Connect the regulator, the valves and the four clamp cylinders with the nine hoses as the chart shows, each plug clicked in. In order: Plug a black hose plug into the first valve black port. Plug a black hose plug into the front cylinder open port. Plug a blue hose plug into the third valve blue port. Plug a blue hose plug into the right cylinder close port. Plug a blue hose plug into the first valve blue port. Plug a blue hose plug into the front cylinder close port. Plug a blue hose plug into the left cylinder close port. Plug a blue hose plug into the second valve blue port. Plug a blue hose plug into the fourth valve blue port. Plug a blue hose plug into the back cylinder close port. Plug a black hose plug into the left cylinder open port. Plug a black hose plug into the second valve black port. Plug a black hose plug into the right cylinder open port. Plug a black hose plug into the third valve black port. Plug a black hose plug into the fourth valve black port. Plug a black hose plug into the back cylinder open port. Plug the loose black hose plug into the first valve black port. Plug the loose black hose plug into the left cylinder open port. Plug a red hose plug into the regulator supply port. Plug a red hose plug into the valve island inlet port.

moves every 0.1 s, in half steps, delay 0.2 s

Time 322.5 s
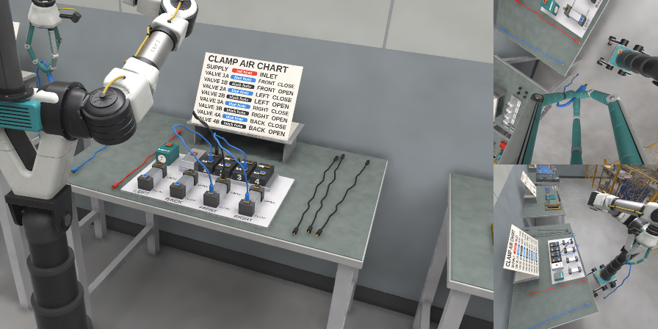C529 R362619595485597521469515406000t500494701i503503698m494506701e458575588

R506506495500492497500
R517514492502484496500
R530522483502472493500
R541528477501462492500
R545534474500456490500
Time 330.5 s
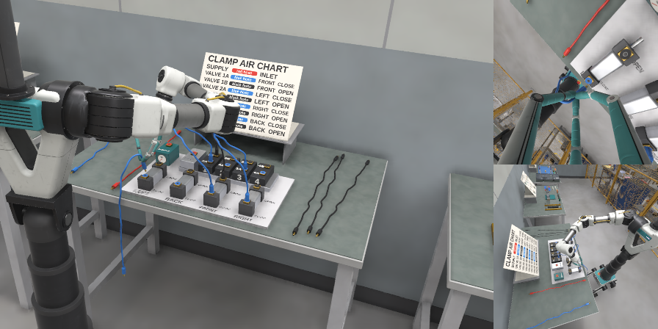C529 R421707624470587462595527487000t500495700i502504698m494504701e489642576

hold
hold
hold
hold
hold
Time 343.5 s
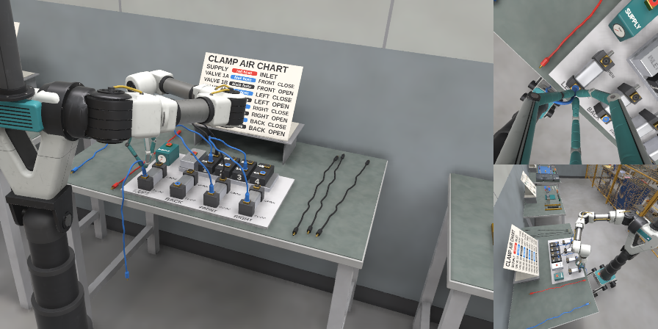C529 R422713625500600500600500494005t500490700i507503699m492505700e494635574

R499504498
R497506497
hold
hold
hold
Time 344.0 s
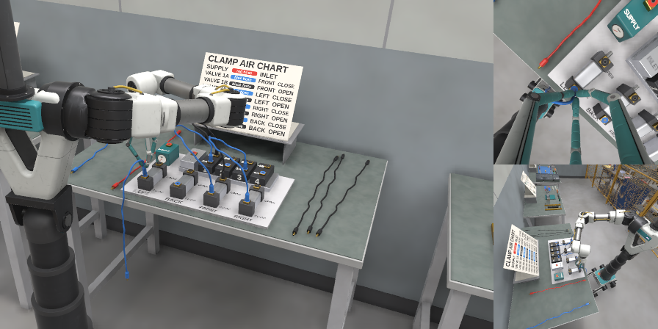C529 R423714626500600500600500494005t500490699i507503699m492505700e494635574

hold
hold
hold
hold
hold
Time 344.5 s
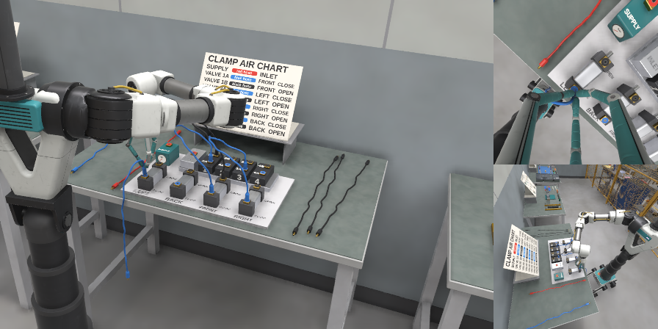C529 R423714626500600500600500494005t500490699i507503699m492505700e494635574

R495500497
R493498495t500503499i497499499m504497498
Rt500512496i487493494m514491494
Rt500521491i476486487m526484486
Rt500527487i469482482m534479480
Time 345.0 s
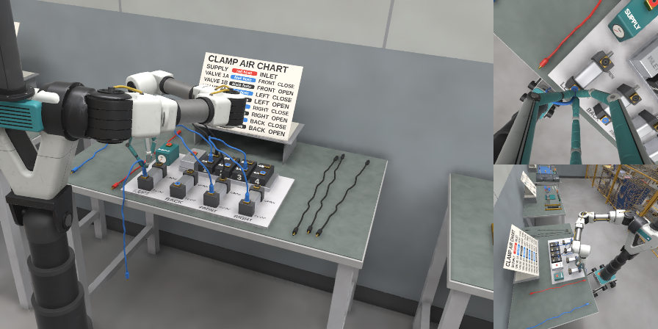C529 R422714626500600500600500494002t500491699i505503699m493505699e494635574

Rt500519491i478487488m525485487
R496500498t500511496i488493495m515491494
R496504498t500505499i495496498m505493498
R497506497t500504499i496497498m504494498
R496508495t500496502i502500502m497497502
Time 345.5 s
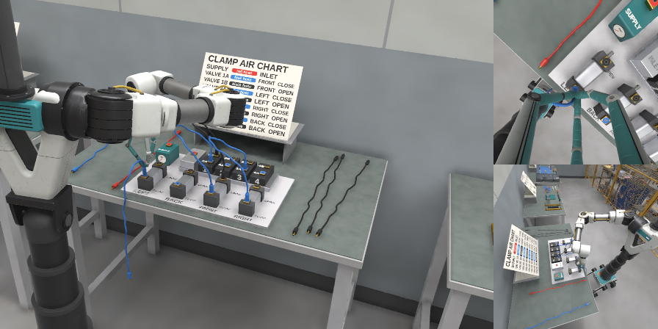C529 R422714626500600500600500494000t500494698i502502698m498505698e494635574

Ri499499501m500496501
Rt500497501i498499501
R496504495i496498500m501494500
Ri495498500m501494500
Rm502494500
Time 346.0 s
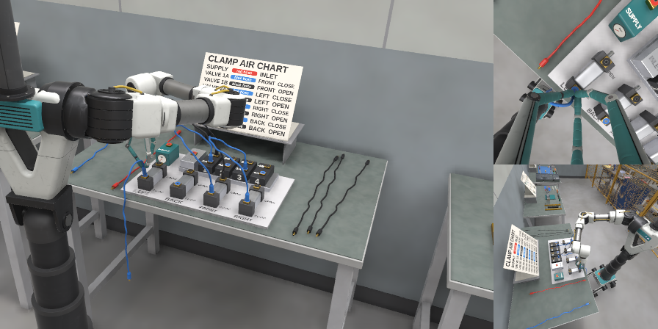C529 R422715626500600500600500494001t500489700i504501700m498506699e494636574

R496502495i499501500m502493500
Rt500508497i489495495m507490495
hold
Rt500508497i488496495m507491495
hold
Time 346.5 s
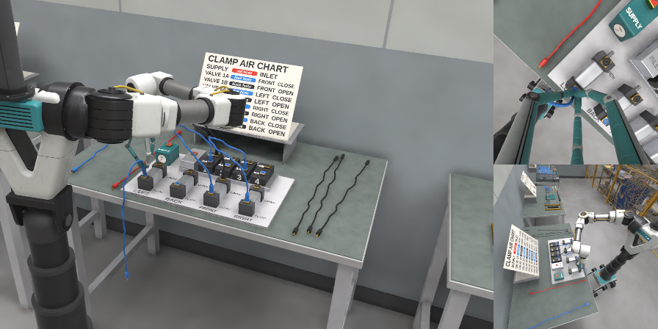C529 R422715626500600500600500494000t500489699i503499700m501505699e494636574

hold
Rt500507498
hold
R496498495t500505498i492497496m503492497
R496496495t500500499i501503498m495497499
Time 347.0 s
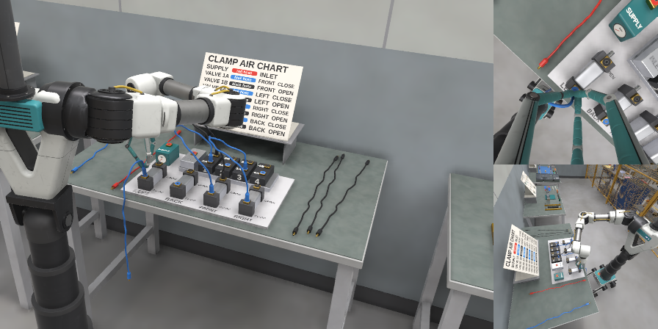C529 R422715626500600500600500494000t500490699i503499700m501505699e494636574

R495496494t500494501i510508500m486502501
R494498489t500492501i512510501m484504501
R493500488t500493501m485503501
Rt500497500m494502500
Rm499500500
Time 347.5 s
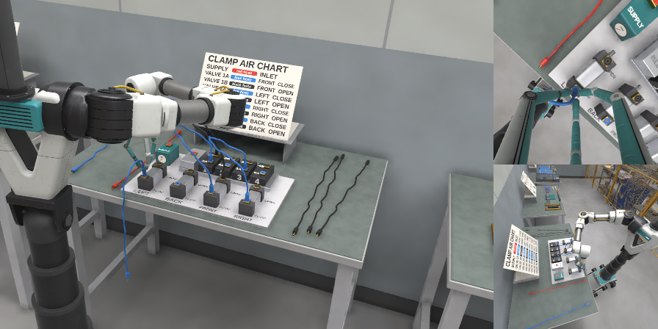C529 R422715625500600500600500494019t500483700i513508699m487508699e494636574

Ri501500500
hold
hold
hold
hold
R496496501t500503500i498499500m502499500
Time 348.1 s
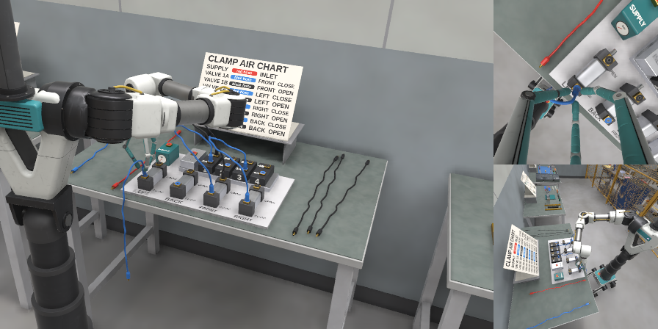C529 R421715624500600500600500494024t500481699i516509700m484509699e494636573

R493494503t500505498i493496497m506497498
Rt500502500i498499500m501500500
Rt500503499i495497499m504498499
Rt500511497i486492495m514492495
Rt500501500i498499500m501499500
Rt500496502i506503502m495503502
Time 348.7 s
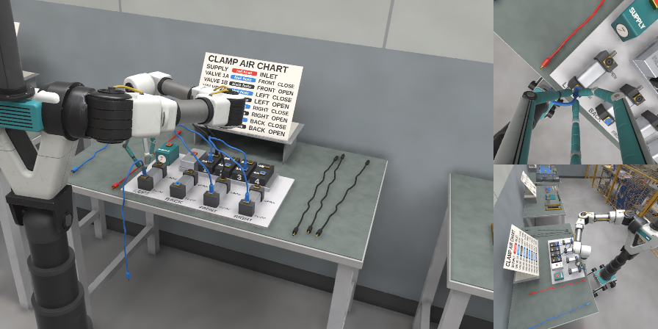C529 R421715625500600500600500494012t500487698i510506698m489506698e493636574

Rt500497502i505503502
Rt500503501
hold
Rt500505500
Rt500505500
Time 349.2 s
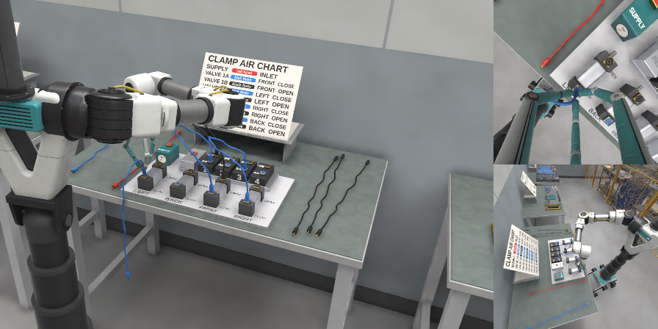C529 R421715625500600500600500494013t500489700i511506699m487507699e493636574

Rt500505500
Rt500505498i494497498m506497498
Rt500514493i481489492m519489492
Rt500522489i470483485m530483486
Rt500516493i481489491m521488491
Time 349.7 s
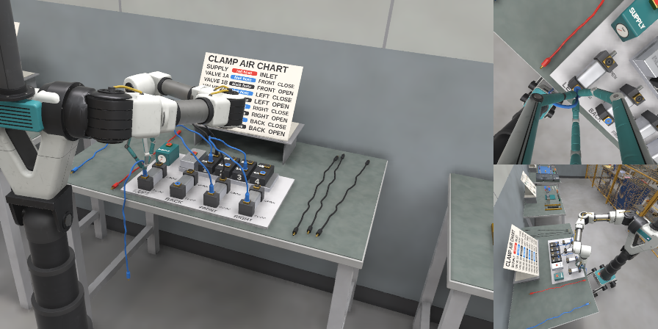C529 R421715625500600500600500494007t500495699i510506699m488507699e493636574

Rt500510496i488493495m514492495
Rt500505499i495497499m507496498
Rt500504499i496498499m506496498
hold
Rt500505498m507496498
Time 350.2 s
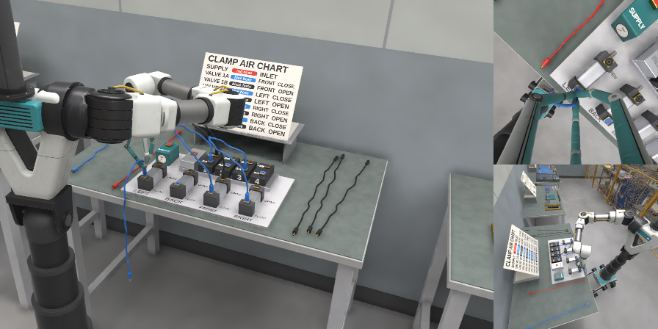C529 R421714625500600500600500494002t500496698i506503697m490506698e493636574

hold
hold
hold
hold
hold
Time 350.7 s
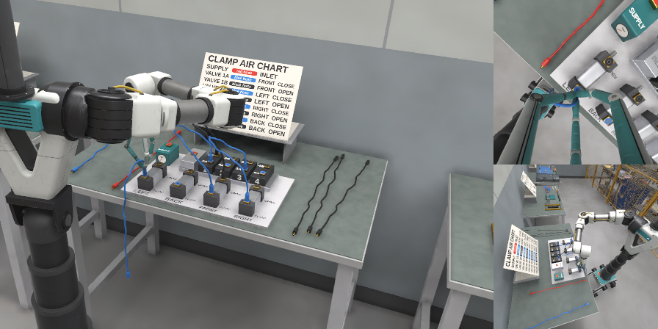C529 R421714625500600500600500494002t500496698i507503698m490506698e493636574

hold
hold
hold
R500498500
R500500503
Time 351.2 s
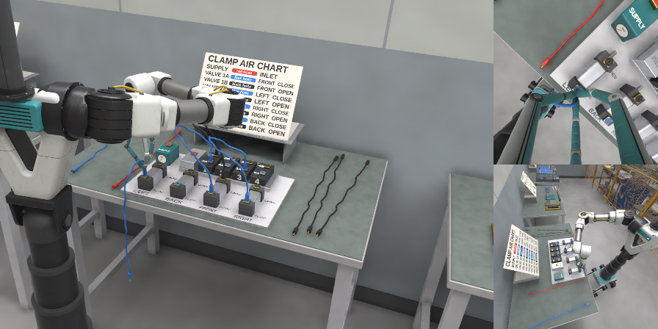C529 R421714625500600500600500494002t500496698i507503698m490506698e493636574

R500502503
R500506503
R498508501
R497510500
hold
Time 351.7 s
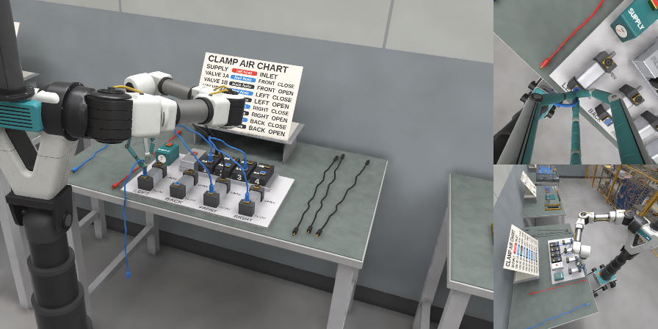C529 R421715626500600500600500494002t500496698i507503698m490506698e493636574

hold
hold
R499506498
hold
hold
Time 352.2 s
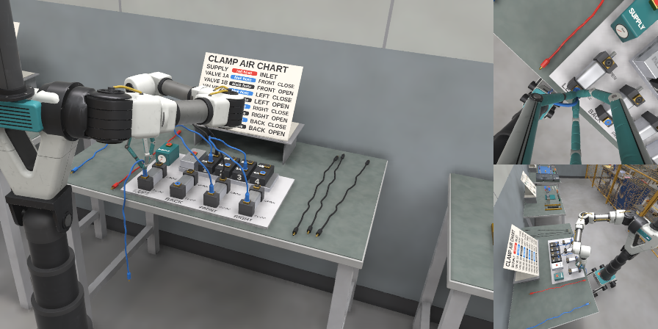C529 R421715626500600500600500494002t500496698i507503698m490506698e493636574

hold
hold
hold
hold
R499508498
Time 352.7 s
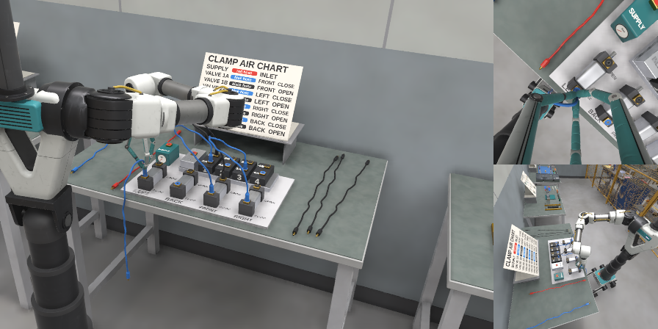C529 R421715626500600500600500494002t500496698i507503698m490506698e493636574

R499512498
R499516498
R499518498
R499518498
R499516498
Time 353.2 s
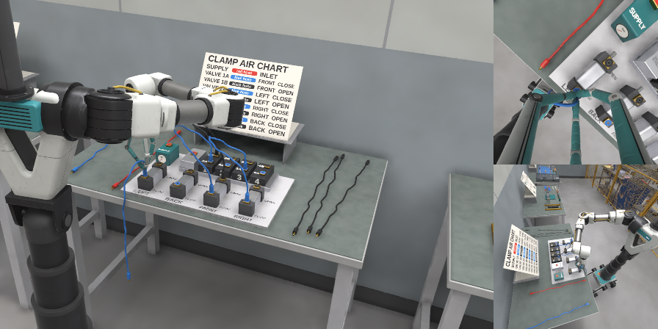C529 R421716626500600500600500494002t500496698i507503698m490506698e493636574

hold
hold
hold
hold
R500508497
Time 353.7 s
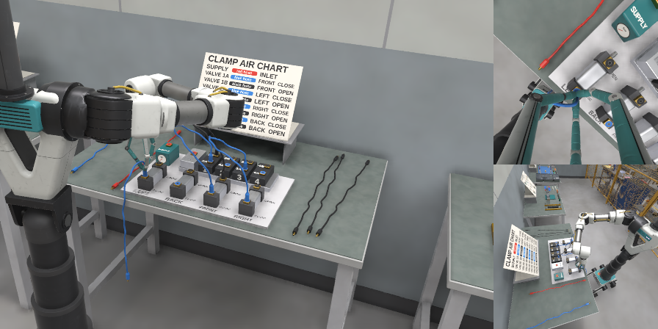C529 R421717626500600500600500494002t500496698i507504698m490506698e493637574

R500504497
R500498497
R497494497
R497490497
R497488497
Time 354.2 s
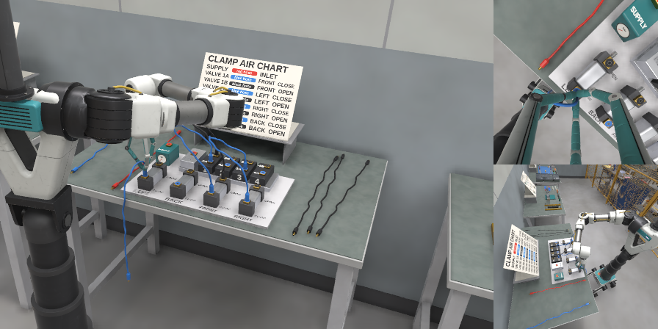C529 R421716626500600500600500494002t500496698i507503698m490506698e493637574

hold
R499490498
Ri494497498
hold
Rt500507498i493497497m508495497
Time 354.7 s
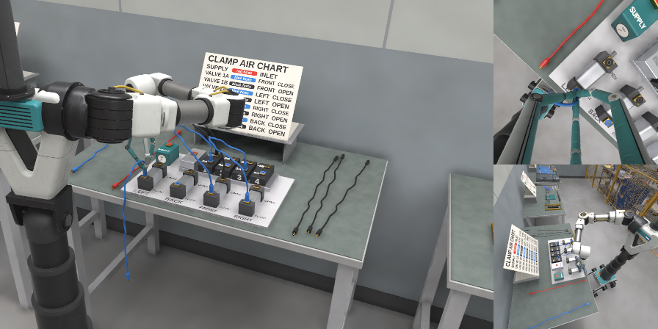C529 R421716626500600500600500494002t500496698i507503698m491505699e493636574

Rt500500501i500501501m501500501
Rt500499501i497499501m499500500
Rt500498501
R496494498t500499500i495498500
R496494498i494497499m501500500
Ri493497499
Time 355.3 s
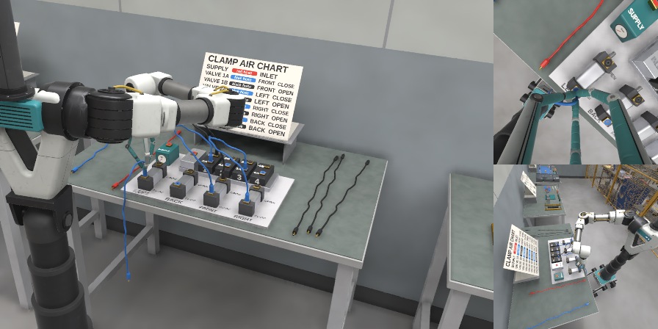C529 R421715626500600500600500494004t500495700i507503700m489506700e493636574

Ri493496499m501500500
Rt500508497i488494494m510495496
Rt500518493i475486487m523487490
Rt500527487i464480477m535481481
Rt500528486i462478476m536480480
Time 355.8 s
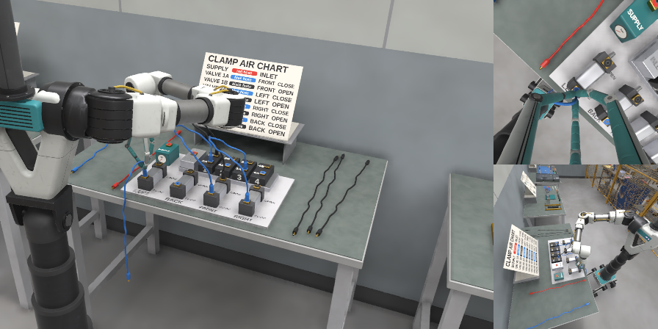C529 R421714626500600500600500494003t500494699i505503701m489505700e493636574

hold
hold
hold
hold
R499498498t500524489i468481480m532482484
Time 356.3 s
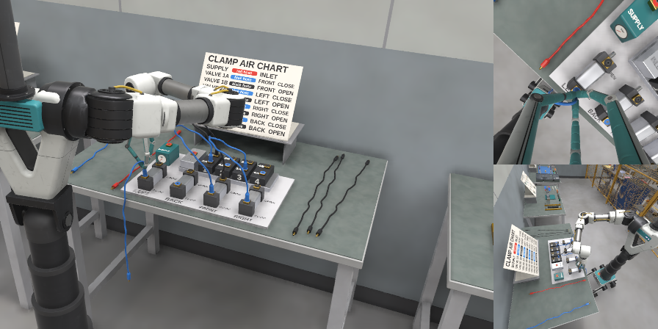C529 R421715626500600500600500494000t500496699i504503700m490505699e493636574

Rt500513494i481489489m521489491
R497496497t500495500i502501497m503499499
R496492495t500484501i514508499m492505501
R496482495t500476501i520512499m485509500
R497472497t500480500i520512500m483511500
R499466498t500491500i509506500m491505500
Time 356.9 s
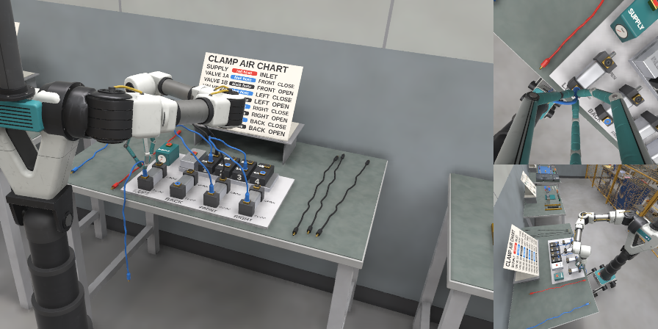C529 R421715626500600500600500495009t500489699i508504699m489506699e493636574

R500462500t500499500i502501500m498501500
R500454500500504500500i499499501
R499448496500508500500
R497448484500516500500
R495454475500522500500
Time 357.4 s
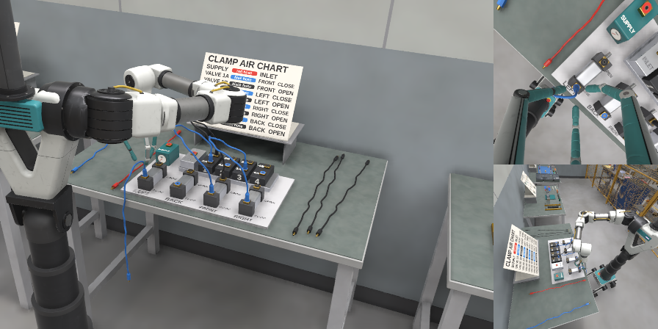C529 R421708626500600500600500494046t500471699i526515699m474515699e494633574

R495470478499520498500
R496482485
hold
R496496498500500500500
hold
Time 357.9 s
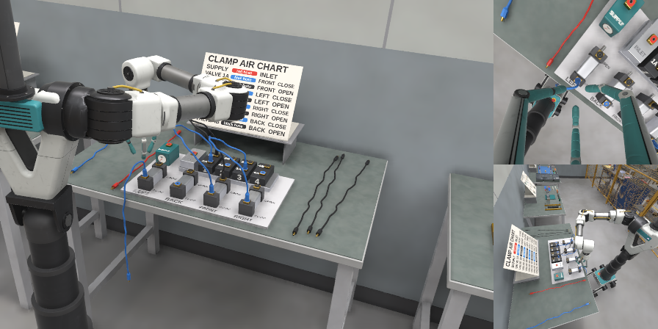C529 R421700622500600500598500482046t500471699i525514700m474515699e495630574

R499498498
R497494490500508500500
R496488473500522500500
R493482457500536500500
R493480447502544499500
R495482443500548500500
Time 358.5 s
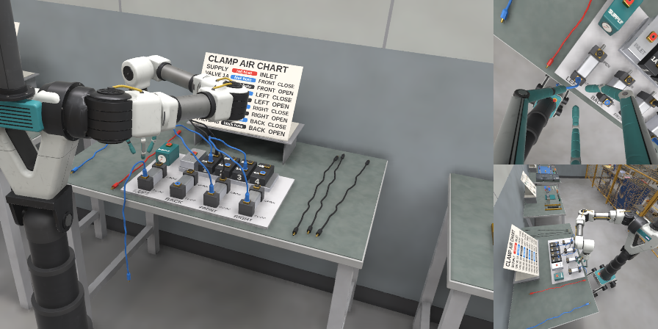C529 R421700621500600500598500478046t500471699i525514700m474515699e495630573

R495484443500548500500
R493490444500548500500
R487494446499548498500
R481502448499548498500t500502500i497498499m502499500
R474512449497548500500t500506499i491495498m508496499
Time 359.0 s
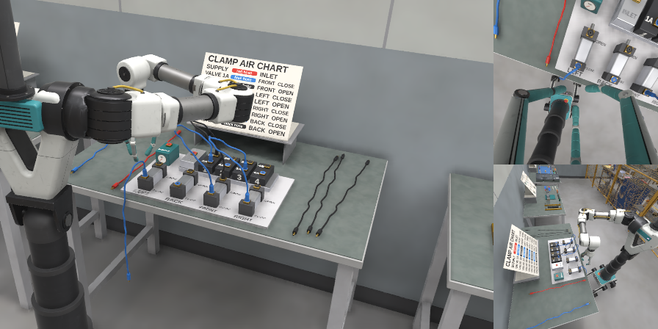C529 R420697611500600501587501451046t500471699i525514700m474515699e499630570

R470520450500548500500t500501500i498499500m502499500
R467526450500548500500t500498501i503502501m498501501
R465526451500546500500t500497501i504503501m497502501
R463526451500546500500
R464526452500548500500t500501500e488522504
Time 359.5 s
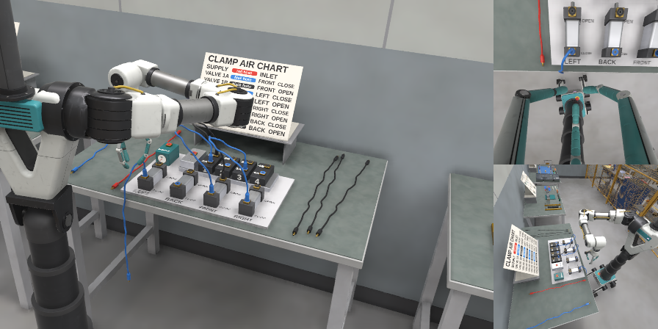C529 R416699600500600501563500422039t500473699i522513699m477513699e498633570

R465526454500548500500e488520504
R469526456500548500500
R471528454498548501500
R472528456500548500500t500501500i499499500m501499500
R472532456500548500500
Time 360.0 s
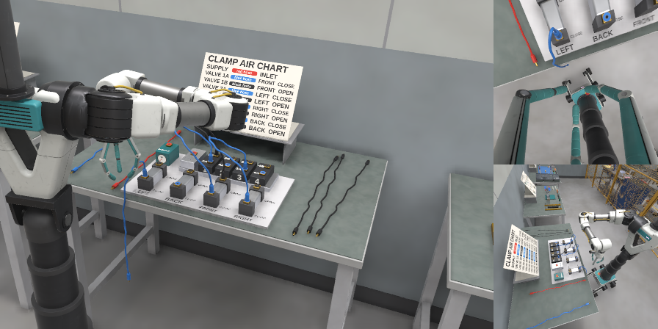C529 R409705591500600501533500406042t500473700i524514700m476514700e495638572

R474536465501548502500
R476542473503548503500
R479548484504548502500
R481556489507546502500
R482562494507546502500
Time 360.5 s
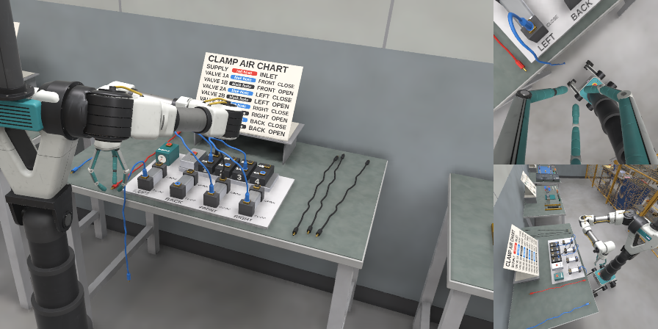C529 R404712583500600501500501400039t500474700i523513700m477513700e492645572

R485564497507546502500
R486562499507548502500
R486560499508548504500
R486558499508548504500t500501500i499499500m501500500
R487560497508546504500e495540478
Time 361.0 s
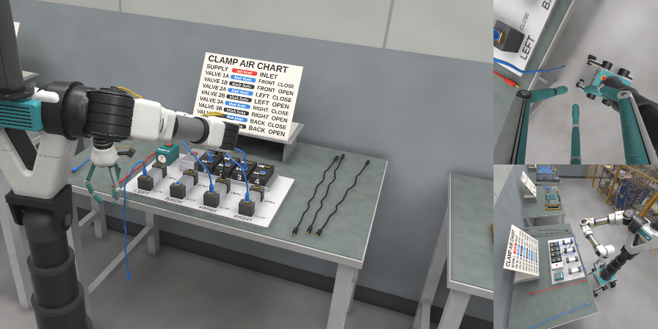C529 R401725582499600505467505406039t500474700i523513700m477513700e489655569

R487562497508546501500
R486564496508546501500
R483564495507548502500m501499500
R483564495508548504500
R482566497508546504500
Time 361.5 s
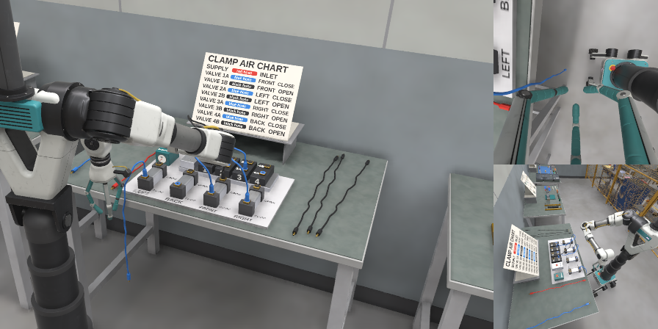C529 R398738582500599511437509423037t500475700i522512699m478513700e486664565

R483566498508546504500
R486570501510544502500
R490576503508542501500
R495586504508536501500e484540467
R498596507508530501500e486536467
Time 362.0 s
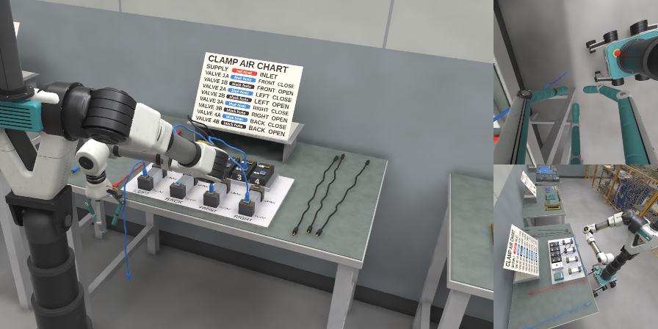C529 R396750582502599515417510445036t500475700i522512699m479512700e482675559

R502608509511524501500e487534464
R505618509511518501500e484536464
R505624509510514500500e480538465
R506628511510514500500e474540467
R504626515512512498500e466540471
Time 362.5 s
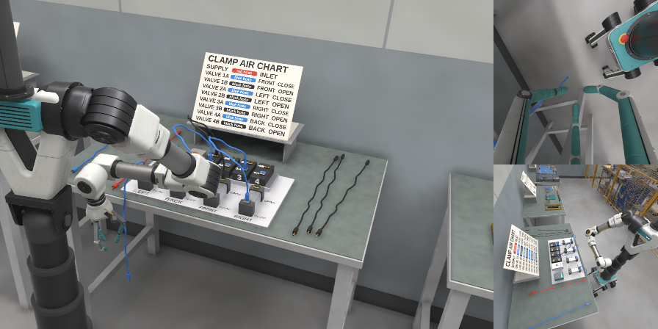C529 R396772585506598521406512468036t500475700i522512699m479512700e478684553

R504622517512512498500e461538475
R504612520510510500500e461532483
R509600527507508499500e463522496
R512584537506506501500e466512509
R514568546
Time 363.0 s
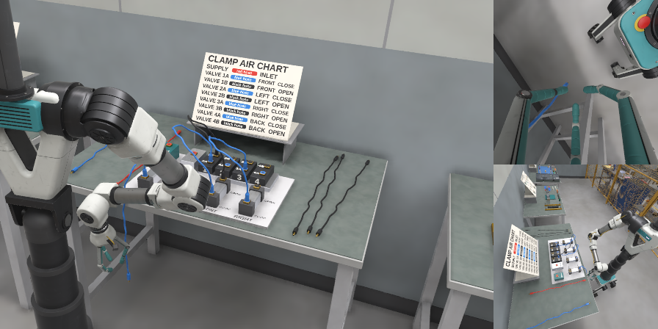C529 R397798588509596527404515478036t500475700i522512699m479512700e470692547

R514556553
R516548554
R516542551
R512534544
R508522529
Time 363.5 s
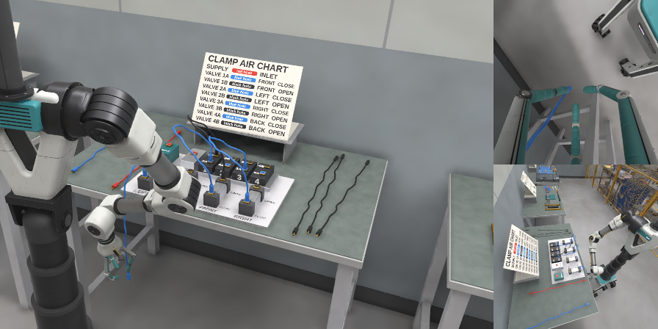C529 R400813598510595529403515481036t500475700i522512699m479512700e463694550

hold
R499502506
hold
hold
hold
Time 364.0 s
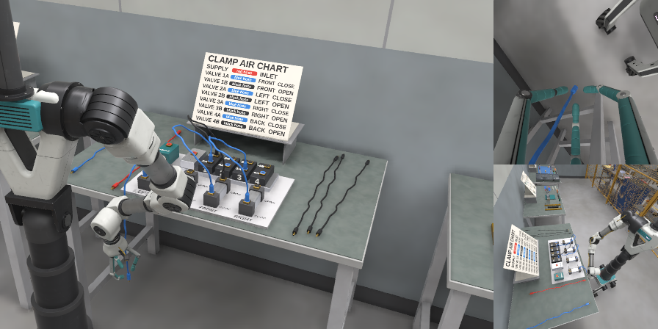C529 R402818604509595529403515481036t500475700i522512699m479512700e460694551

hold
hold
hold
R499502498
R500504500
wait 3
R500504503t500501500i499500500
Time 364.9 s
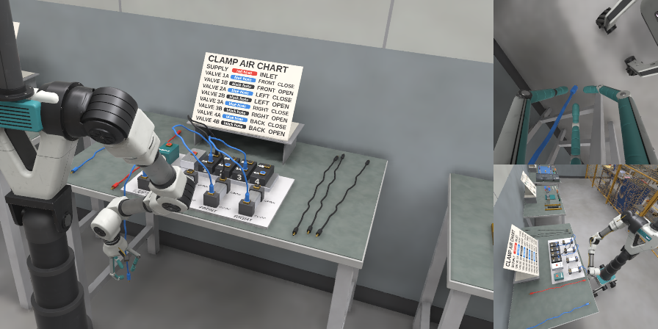C529 R402819604509595529403515481036t500475700i522512699m479512700e459694551

R499512508t500503500i497499500m502499500
R500522516t500505498i494497498m506496498
R501528520t500502500i499499500m502499500
R502526519t500503499i497498499m503498499
R501520517t500509498i489493497m511494497
R502514512t500503501i498499501m502499501
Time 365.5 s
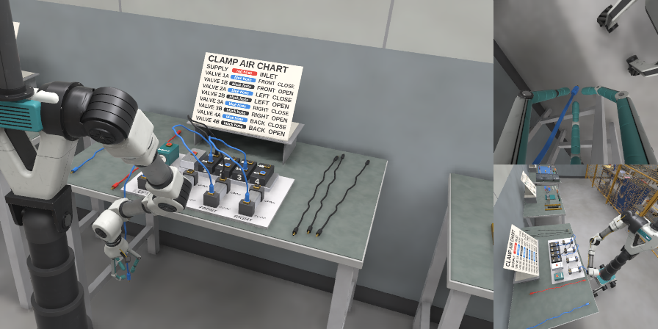C529 R402822607509595529403515481028t500479699i518510699m483510699e456695552

Rt500506499i492495498m508495498
R498504501t500497501i505503502m495503502
Rt500497501
hold
Rt500499500i500500501m500500501
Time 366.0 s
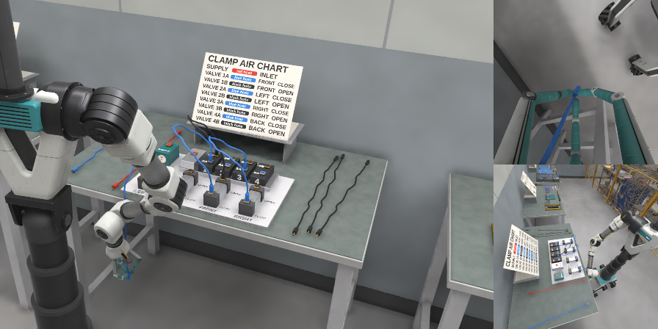C529 R403825609509595529403515481016t500484698i512507698m488507698e453696553

Rt500501500i499500500m501500500
Rt500503500i498499500m502499500
Rt500504500i496497500m505497500
Rt500505500
Rt500505500i496498500m504497500
Rt500504500i495498500m505497500
Rt500505500i495498500
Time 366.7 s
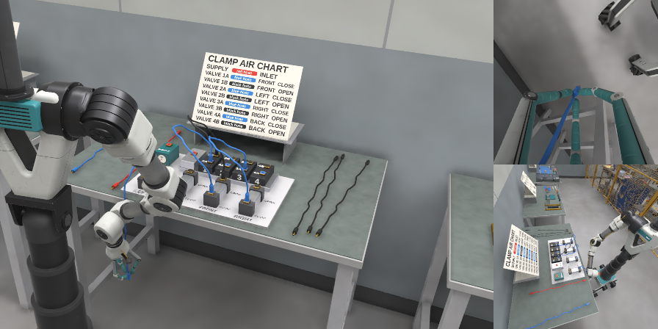C529 R402825609509595529403515481015t500486699i512507700m488507700e453696553

Rt500500501i499500500m501500500
Rt500508497i491494496m510494495
Rt500509497i490494496m511493495
hold
hold
